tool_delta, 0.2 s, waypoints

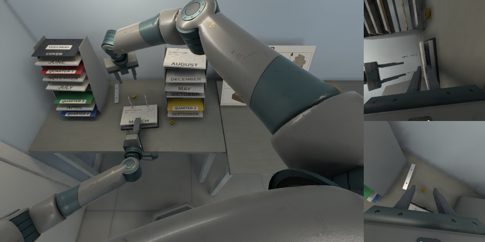R -271 573 641, -14 93 35, 93 -1 37, 61. L -208 671 444, -8 24 97, 2 97 -24, 19. Base. Camera 715, 0 83 56, 100 0 0

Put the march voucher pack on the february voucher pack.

R500500501 L500499501500500500498 B500500500
